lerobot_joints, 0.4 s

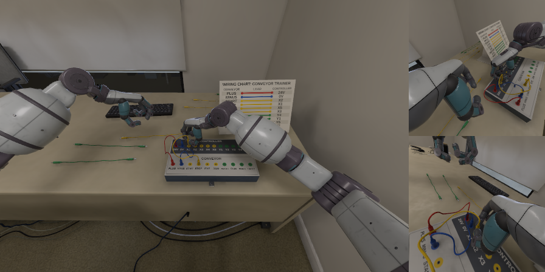R joints 76 27 -54 97 62 -62 17, 726 77 84, -19 28 -94, 75 65 4, 0, tips 24 43 133, 28 68 136, 9 56 78. L joints 75 56 -37 99 91 -70 1, 728 262 210, -21 -31 -93, -82 57 0, 12, tips 24 -35 133, 26 -81 135, 9 -55 93. Torso joints 415. Base. Head 0 45. Camera 225 0 629, 71 0 -71, 0 -100 0
{"right_j1.pos": 76.0, "right_j2.pos": 27.3, "right_j3.pos": -54.3, "right_j4.pos": 97.3, "right_j5.pos": 62.0, "right_j6.pos": -61.7, "right_j7.pos": 17.3, "right_grip.pos": 0, "right_thumb_x.pos": 24.4, "right_thumb_y.pos": 43.5, "right_thumb_z.pos": 133.4, "right_index_x.pos": 28.0, "right_index_y.pos": 68.5, "right_index_z.pos": 135.5, "right_middle_x.pos": 8.7, "right_middle_y.pos": 56.1, "right_middle_z.pos": 78.4, "left_j1.pos": 74.9, "left_j2.pos": 55.6, "left_j3.pos": -37.3, "left_j4.pos": 99.5, "left_j5.pos": 90.7, "left_j6.pos": -70.2, "left_j7.pos": 1.3, "left_grip.pos": 10, "left_thumb_x.pos": 24.1, "left_thumb_y.pos": -35.3, "left_thumb_z.pos": 133.2, "left_index_x.pos": 25.8, "left_index_y.pos": -81.1, "left_index_z.pos": 135.0, "left_middle_x.pos": 8.8, "left_middle_y.pos": -54.5, "left_middle_z.pos": 92.6, "t1.pos": 414.6, "forward.pos": 0.0, "left.pos": 0.0, "turn_left.pos": 0.0, "pan.pos": -0.1, "tilt.pos": 45.1}

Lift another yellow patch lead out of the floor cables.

{"right_j1.pos": 76.3, "right_j2.pos": 26.9, "right_j3.pos": -54.2, "right_j4.pos": 96.4, "right_j5.pos": 62.2, "right_j6.pos": -61.6, "right_j7.pos": 16.8, "right_grip.pos": 0, "right_thumb_x.pos": 27.3, "right_thumb_y.pos": 61.2, "right_thumb_z.pos": 125.1, "right_index_x.pos": 31.5, "right_index_y.pos": 50.5, "right_index_z.pos": 123.3, "right_middle_x.pos": 8.8, "right_middle_y.pos": 56.1, "right_middle_z.pos": 78.3, "left_j1.pos": 74.9, "left_j2.pos": 55.6, "left_j3.pos": -37.3, "left_j4.pos": 99.5, "left_j5.pos": 90.7, "left_j6.pos": -70.2, "left_j7.pos": 1.3, "left_grip.pos": 10, "left_thumb_x.pos": 23.8, "left_thumb_y.pos": -34.7, "left_thumb_z.pos": 133.1, "left_index_x.pos": 25.6, "left_index_y.pos": -80.8, "left_index_z.pos": 134.9, "left_middle_x.pos": 8.8, "left_middle_y.pos": -54.9, "left_middle_z.pos": 91.9, "t1.pos": 414.6, "forward.pos": 0.0, "left.pos": 0.0, "turn_left.pos": 0.0, "pan.pos": 0.0, "tilt.pos": 45.1}
